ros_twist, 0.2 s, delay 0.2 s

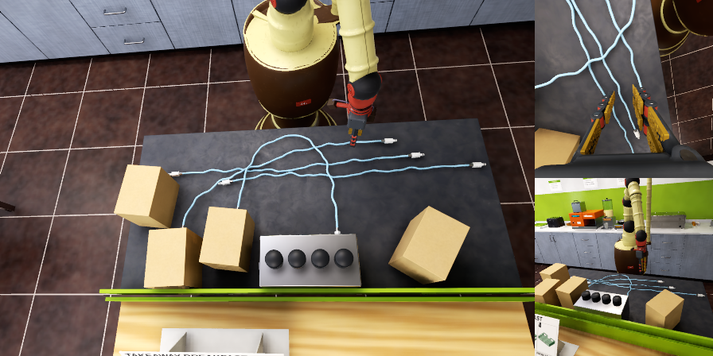R 459 107 137, 3 3 -100, -88 47 -1, 36. Base. Camera 940 -188 1148, -38 -2 -93, 22 97 -11

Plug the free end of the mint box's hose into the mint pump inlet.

twist: {linear: {x: -0.028, y: 0.209, z: -0.079}, angular: {x: 0.02, y: 0.01, z: 0.42}}
gripper: {position: 0.036}
cmd_vel: {linear: {x: 0.000, y: 0.000}, angular: {z: 0.00}}
